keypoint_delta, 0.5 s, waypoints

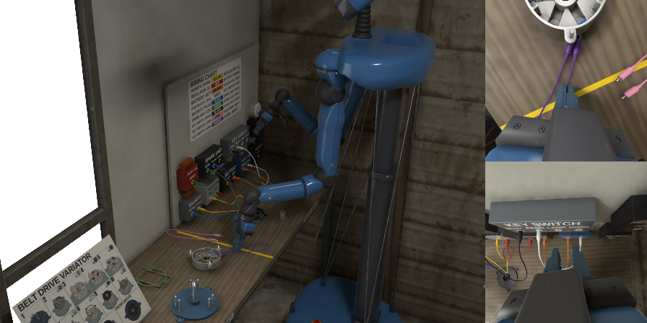R 79 986 2568, -52 84 15, 28 0 96, 26. L -15 1240 1911, -27 95 -15, -49 0 87, 3. Base. Camera 1256, 0 41 91, 100 -1 0

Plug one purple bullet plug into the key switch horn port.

R500500500 L510498505502500496498500504 B500500500
